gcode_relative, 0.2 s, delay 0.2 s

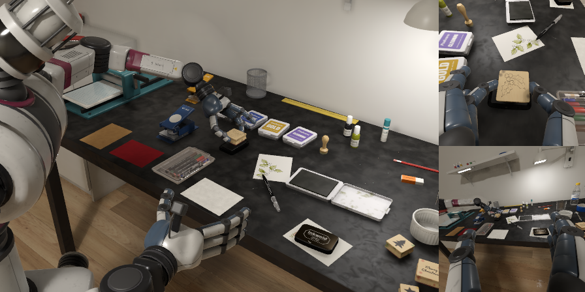R 561 -231 273, 50 86 -7, 86 -51 -10, 126, tips 0 -75 145, 23 74 147, 0 74 147, -23 74 147. L 704 413 57, 53 -50 -68, -73 -68 -6, 49, tips 0 37 145, 23 -78 145, 0 -30 147, -23 -81 144. Camera 522 -868 795, 9 85 -52, 99 -10 0

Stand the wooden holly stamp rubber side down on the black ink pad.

T1 G91 G1 X0.0 Y0.1 Z0.0
T2 G91 G1 X-0.2 Y0.7 Z-5.1 A0.0 B0.0 C0.0 S34.1
T2 M100 (thumb) 0.0 7.5 1.7
T2 M100 (middle) 0.0 -8.8 3.3
